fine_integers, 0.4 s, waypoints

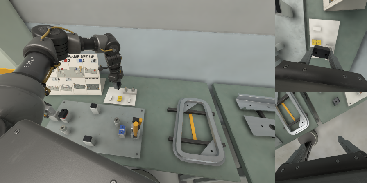R 344 -456 401, 0 0 -100, 0 -100 0, 110. L 577 358 144, 0 0 -100, 99 10 0, 50. Base. Head 22 50. Camera 122 29 720, 60 24 -77, 38 -93 0
34368,-45587,40143,-31411,2,19,11000,57668,35763,14403,-21040,-23318,-88,4979,0,0,0,3857,8713

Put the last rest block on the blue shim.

34323,-45608,40133,-31415,10,-2,11000,43187,26887,14771,-19967,-24260,68,3972,3,0,-3,3835,8713
